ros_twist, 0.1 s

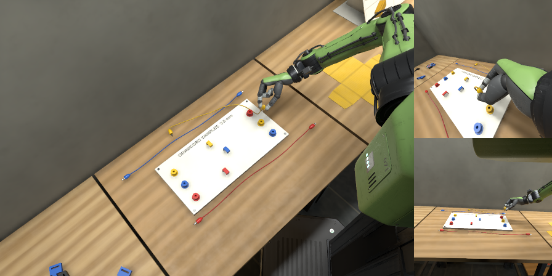R 320 -416 126, 27 72 -64, 94 -34 1, 3, tips 14 32 124, 17 56 126, 7 45 65, -10 42 58. Base. Camera 369 298 1104, 12 -49 -86, -99 -13 -6

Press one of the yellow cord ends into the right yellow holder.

twist: {linear: {x: -0.003, y: 0.004, z: -0.051}, angular: {x: -0.02, y: 0.00, z: -0.21}}
gripper: {position: 0.000}
thumb: {thumb_x: 0.000, thumb_y: 0.000, thumb_z: 0.000}
index: {index_x: 0.000, index_y: 0.000, index_z: 0.000}
middle: {middle_x: 0.000, middle_y: 0.000, middle_z: 0.000}
ring: {ring_x: 0.000, ring_y: 0.000, ring_z: 0.000}
cmd_vel: {linear: {x: 0.000, y: 0.000}, angular: {z: 0.00}}
